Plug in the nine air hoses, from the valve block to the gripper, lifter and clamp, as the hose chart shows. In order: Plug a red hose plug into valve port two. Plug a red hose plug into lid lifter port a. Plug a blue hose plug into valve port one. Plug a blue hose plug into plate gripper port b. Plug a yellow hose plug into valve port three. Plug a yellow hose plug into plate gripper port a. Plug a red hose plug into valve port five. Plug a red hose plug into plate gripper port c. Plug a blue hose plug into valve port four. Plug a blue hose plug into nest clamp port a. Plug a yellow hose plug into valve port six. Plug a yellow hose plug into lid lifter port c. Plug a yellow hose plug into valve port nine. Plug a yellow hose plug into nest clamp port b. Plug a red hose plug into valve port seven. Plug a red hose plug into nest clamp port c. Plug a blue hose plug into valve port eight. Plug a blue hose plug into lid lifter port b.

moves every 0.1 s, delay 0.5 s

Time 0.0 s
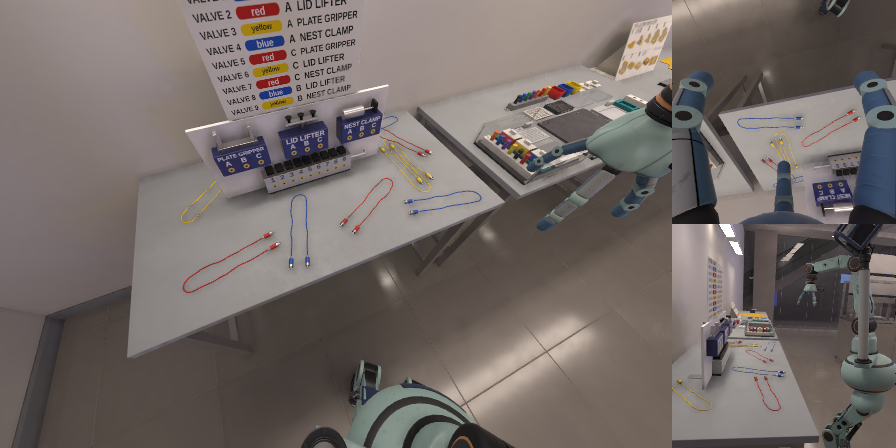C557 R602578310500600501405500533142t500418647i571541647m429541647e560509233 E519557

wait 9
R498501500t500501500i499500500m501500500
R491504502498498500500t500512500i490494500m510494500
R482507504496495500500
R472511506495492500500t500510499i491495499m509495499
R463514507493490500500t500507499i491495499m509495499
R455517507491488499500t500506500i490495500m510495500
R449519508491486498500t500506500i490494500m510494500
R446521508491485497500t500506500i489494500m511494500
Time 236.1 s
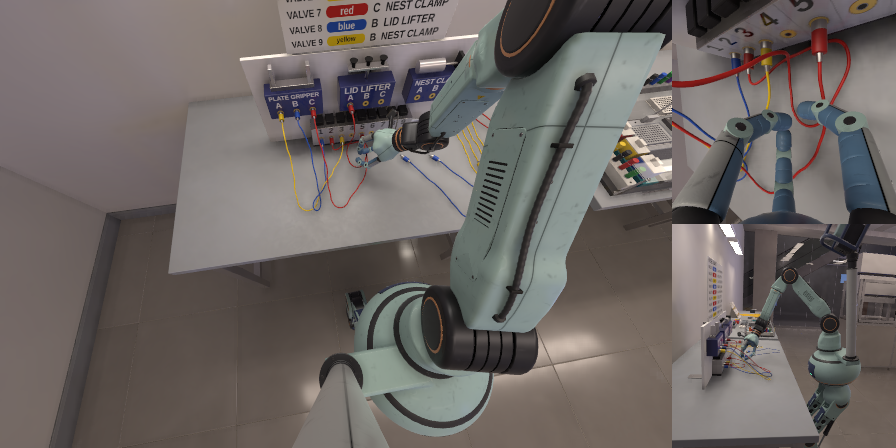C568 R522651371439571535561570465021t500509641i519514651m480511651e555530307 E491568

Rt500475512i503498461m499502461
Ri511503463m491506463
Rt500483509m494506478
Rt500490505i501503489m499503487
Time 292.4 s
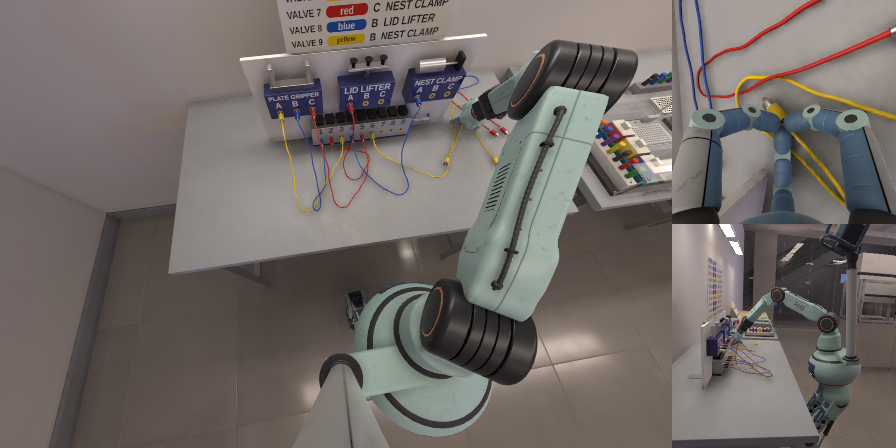C568 R624663420517579559479561424006t500487631i509504632m491503632e584559322 E491568

R483472466498499505500t500503499i489496493m511497493
R479472458498498505500t500503499i488496492m512496492
R476473456499498506500t500504498i487495491m513496491
R474474456500498506500i486495490m514495490
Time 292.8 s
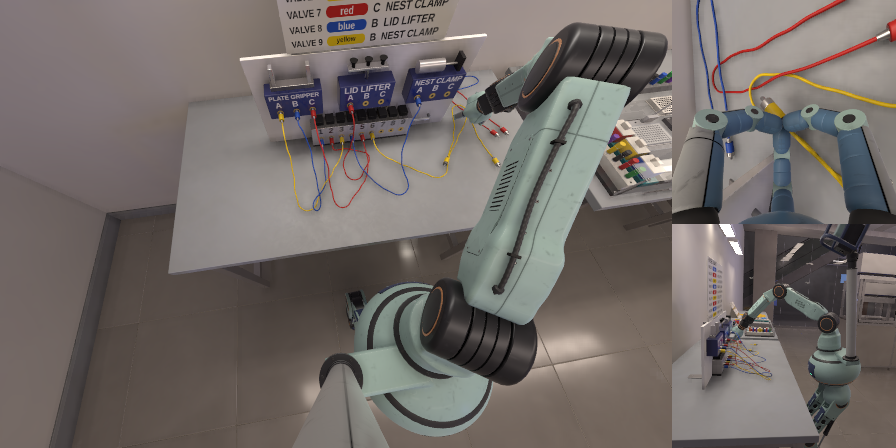C568 R623655417516579559478561424003t500490630i508502632m491502633e583553319 E491568

R470476457501497506500t500505497m515495489
R465478460501496505500i485494489
R461480464502495505500
R457482466503495505500t500506497
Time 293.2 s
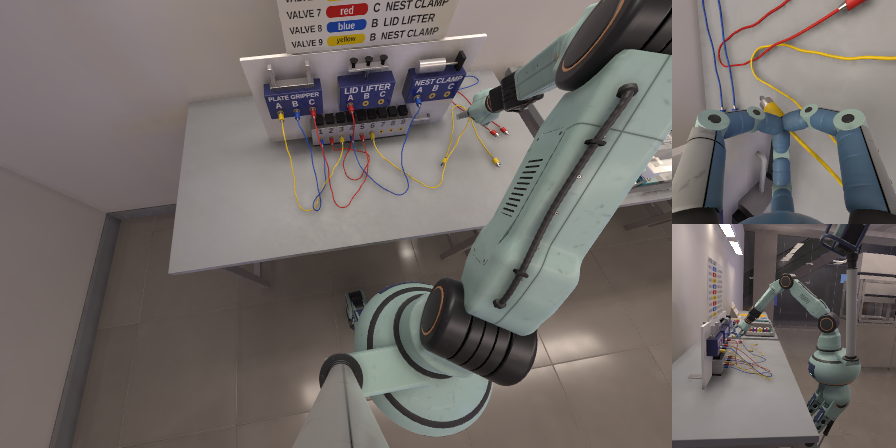C568 R615642402509581558476558422002t500491630i508502633m491502633e579537309 E491568

R455484468504495504500
R453485469504494503500
R452486470505493502500
R452487473505492502500m516494488
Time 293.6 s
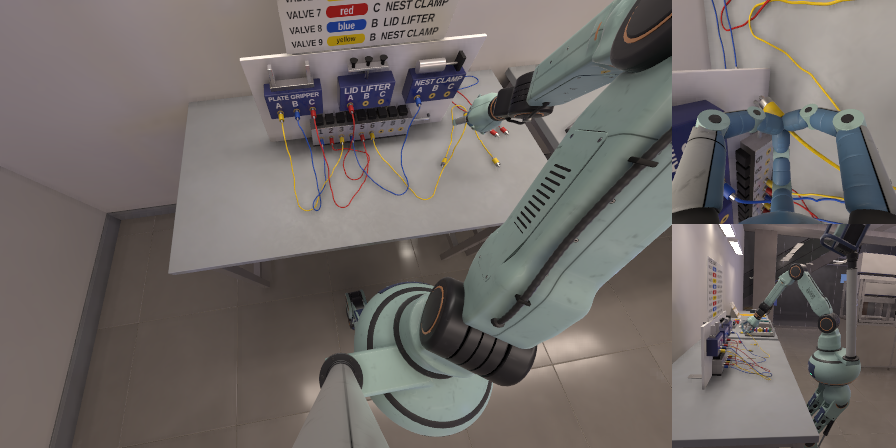C568 R601632384501580560475558423001t500491630i508502633m491501633e572522295 E491568

R449492479506491502500i484494488
R446498488506490502500
R445504500505489501500
R448508512504489500500
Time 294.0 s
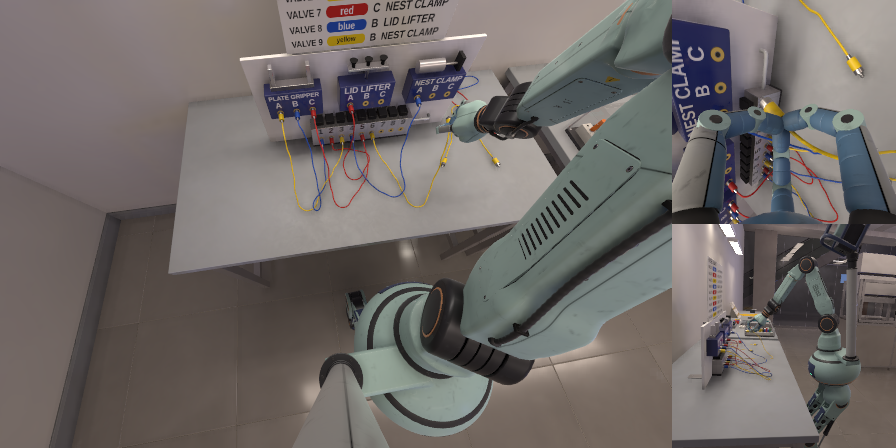C568 R581624371492575565478562425001t500492630i508502633m491502633e563512281 E491568

R458510522503491500500
R469509529503493500500
R480507530
R489505527
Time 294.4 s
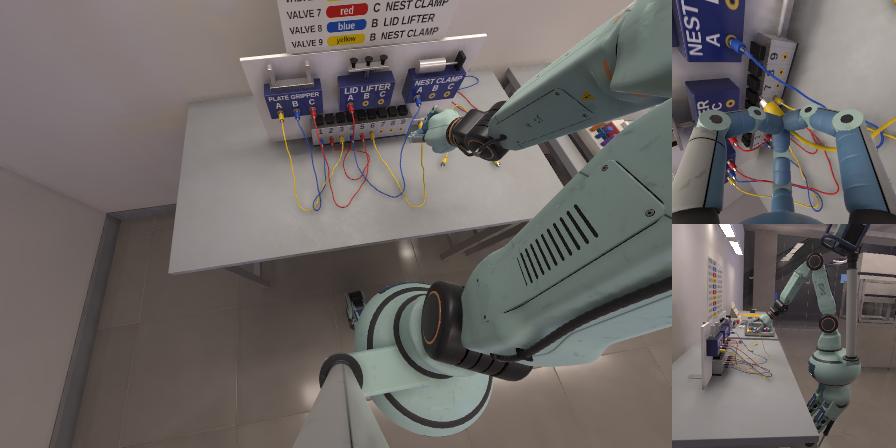C568 R558621364482569570486569429001t500491630i508502633m491502634e556508271 E491568

R494504520
R496503514
R498501507
hold
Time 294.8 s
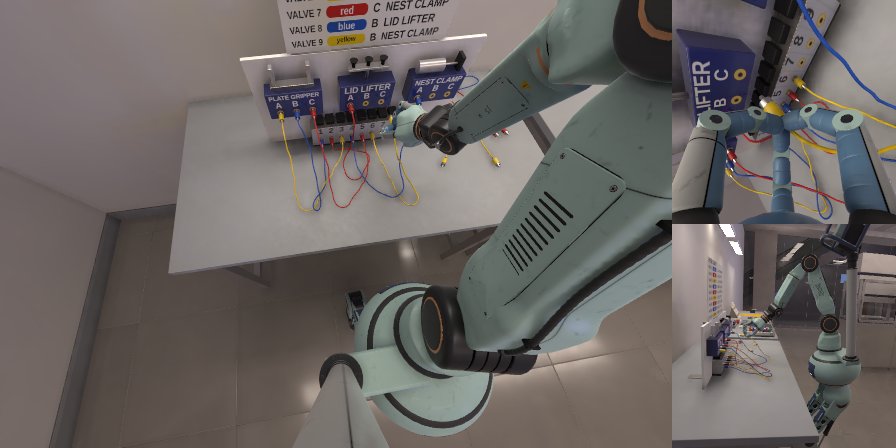C568 R541625373475566570495572431001t500492630i508502633m491502634e553511279 E491568

hold
R500499503499498500500
R499498507497496500500
R499498509496496499500
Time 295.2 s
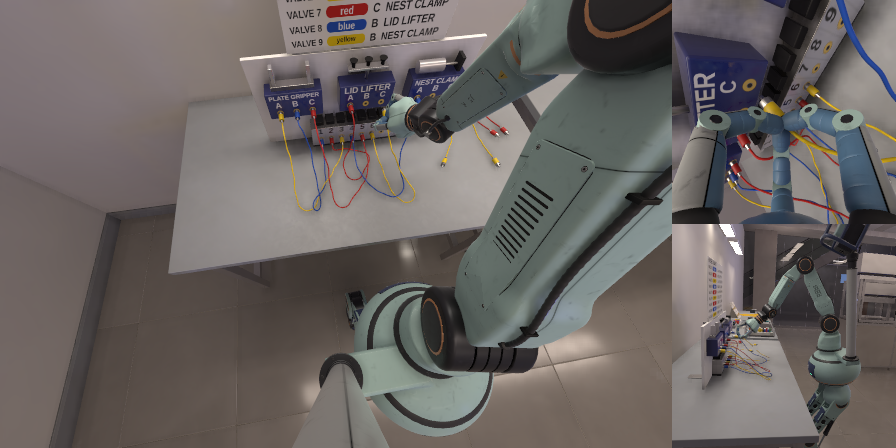C568 R539626381474566570495572431001t500492630i508502633m491502634e552514286 E491568

R499498508496497499500
R499498506
R500499506499500500500
R499500506
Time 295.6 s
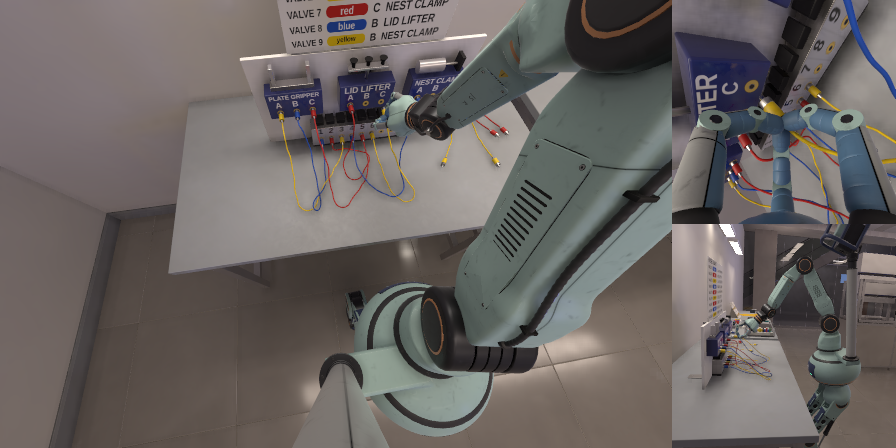C568 R539626382473567569496571430001t500492630i508502634m491502634e552515287 E491568

R499500506
R499500506
R499500507
R498500509t500506496i484493488
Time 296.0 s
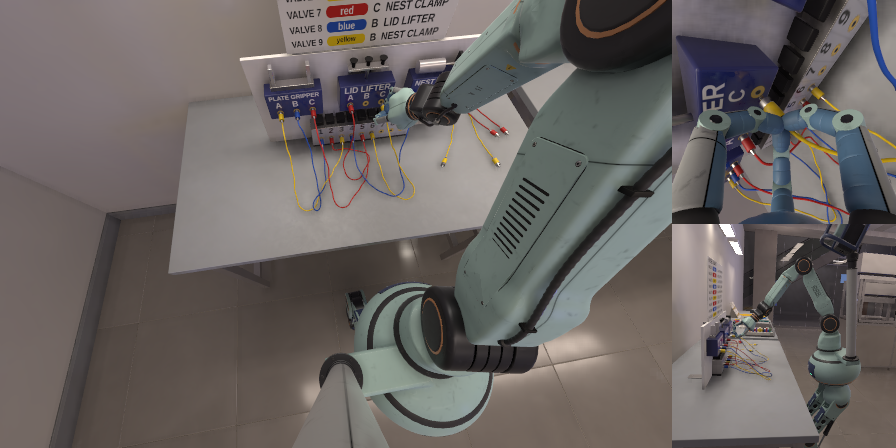C568 R538625386471570565500568427001t500492630i508502634m491502634e553515288 E491568

R498500511
R498500512
R497500513
R497501511
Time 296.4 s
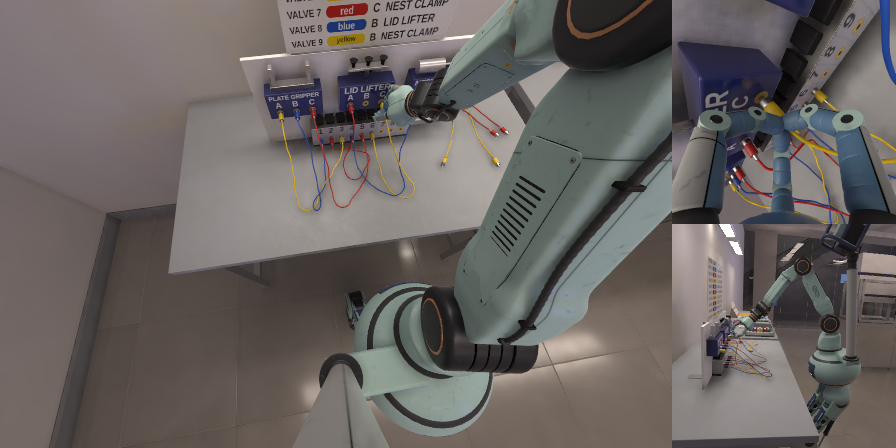C568 R538626388471570565500568426001t500492630i508502634m491502634e552516290 E491568

R498501512
R498501512
R498501511
R499501507
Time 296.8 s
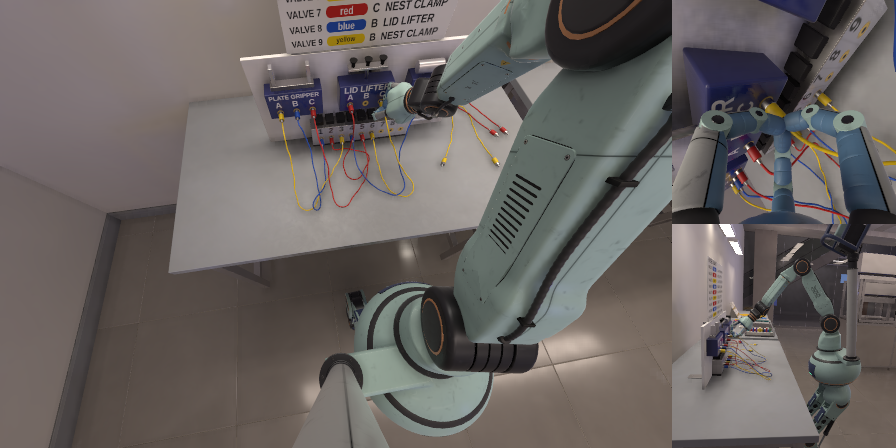C568 R537625390471570565500568426001t500493630i508504633m491503634e552517292 E491568

R499501502
R500501499
R500501498
R500501498
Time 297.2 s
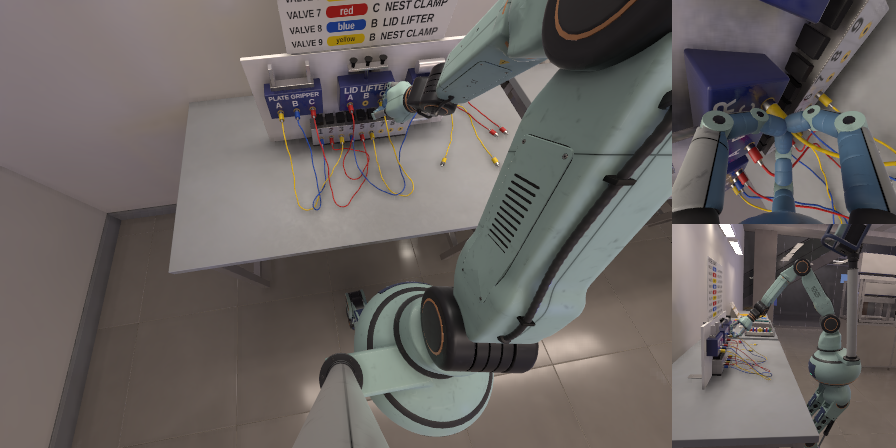C568 R537625391471571565500567426001t500494629i508505633m491505633e552517293 E491568

hold
hold
hold
hold
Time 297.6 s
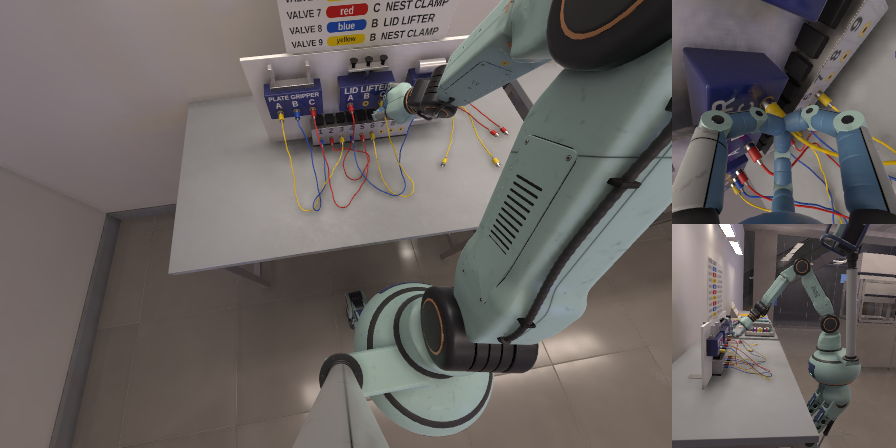C568 R537625389471570565499568426000t500493630i508503634m491503634e552517291 E491568

Rt500505497i486494489m514495489
R500500500t500498499i495500494m505500494
Rt500491502i506506498m495506498
Rt500488503i510508499m491508499
Ri511508500m490509500
Rt500492502i507504501m494505501
Rt500498500i502501500m498502500
hold
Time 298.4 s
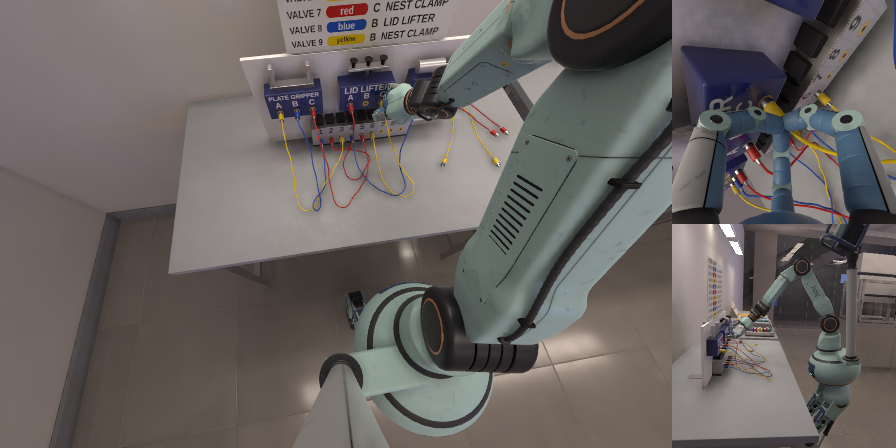C568 R537626389471570565499568426001t500491630i508502634m491502634e552517291 E491568

Rt500501500
R500500501t500501500
hold
hold
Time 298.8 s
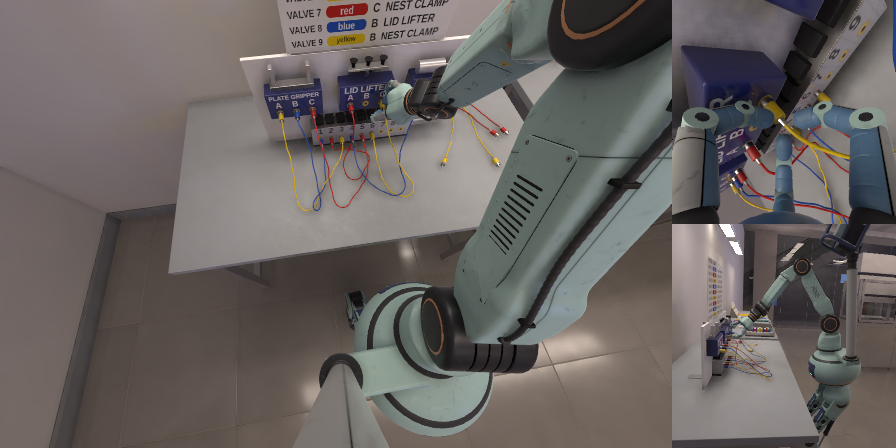C568 R537626389471570565499568426025t500480633i518510632m483510632e552517291 E491568

R500499499
R500497498
R501495497
R501493494
R501490492
R502489491
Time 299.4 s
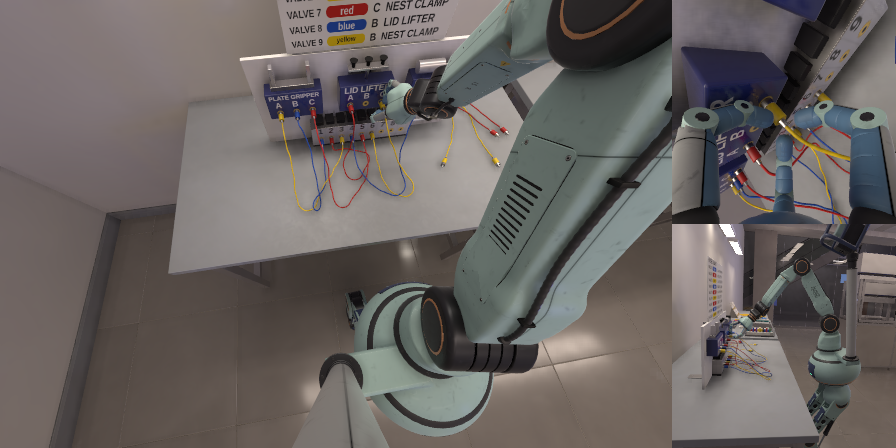C568 R537626389471570565499568426024t500480633i517510632m483510632e552517291 E491568

R502492493
R501497496
hold
hold
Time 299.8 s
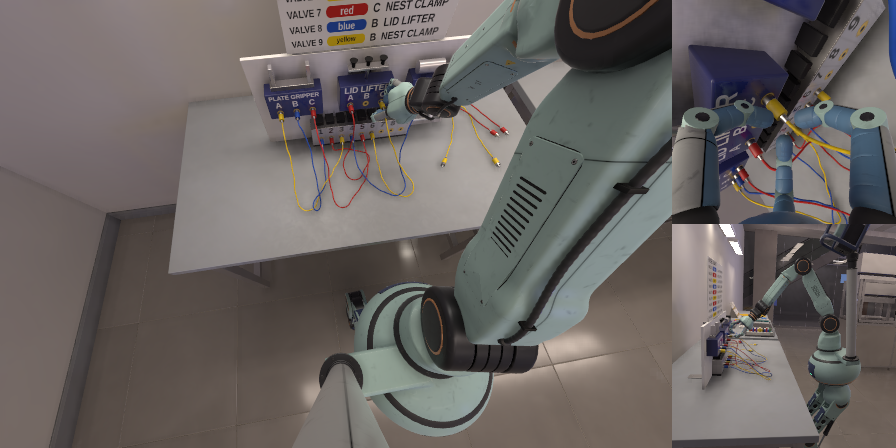C568 R538624388471570565499568426024t500480633i517510632m483510632e552515289 E491568

R501496492t500494500i505503501m495503501
R504493482t500490500i509505500m491505500
R507492471500499499500i508505500m492504500
R511493466499498498500i505503500
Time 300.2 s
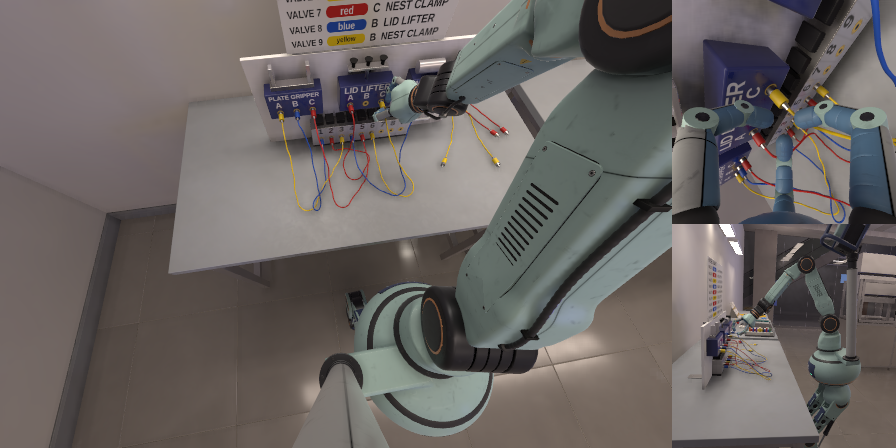C568 R538620385471570565499568427024t500480633i517510632m483510632e552513285 E491568

R520496463499495496500
R529502465498491494500
R534506474496489492500
R535509483495488491500
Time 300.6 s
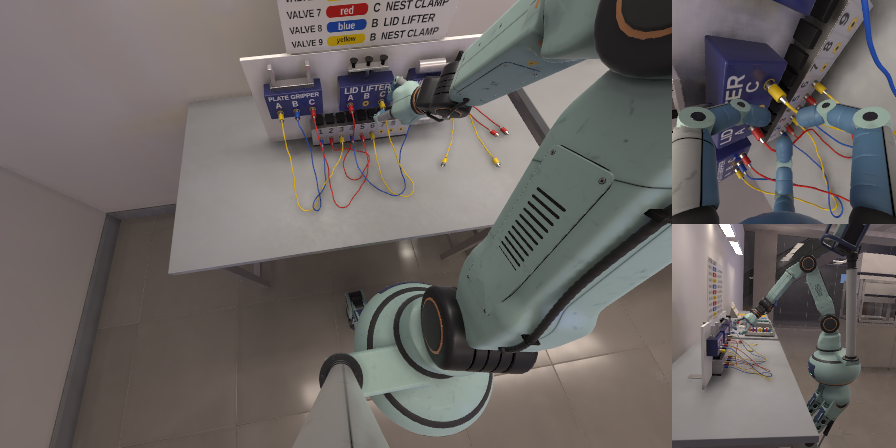C568 R539619381471570565499568427034t500475633i521512633m479513633e553511281 E491568

R535512491493487491500
R537515496492486491500
R538518499491486490500
R538519502490485489500
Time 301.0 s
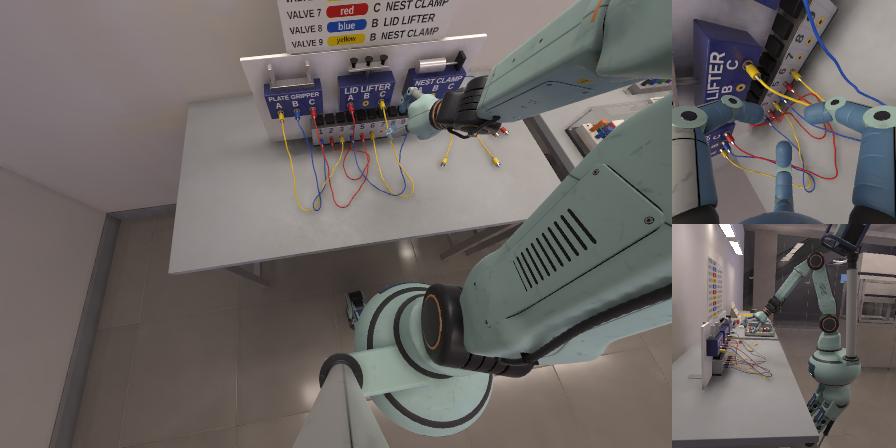C568 R548617366470572562509567426044t500470633i526515632m474515632e554507270 E491568

R537520504490484489500
R536520506490483489500
R533520508490483488500
R528520511490483487500
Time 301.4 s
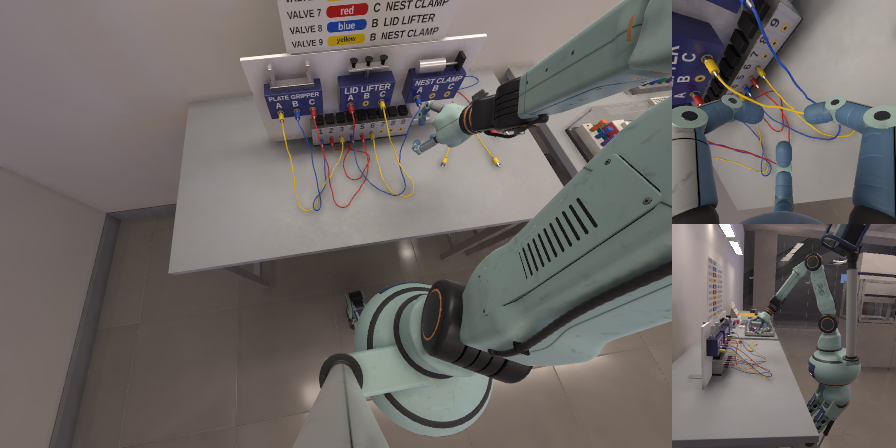C568 R563622360470581549532558425044t500470633i526515632m474515632e559509274 E491568

R523520514491483487500
R520519516491483488500
R518520516492484488500
R515521515493487489500
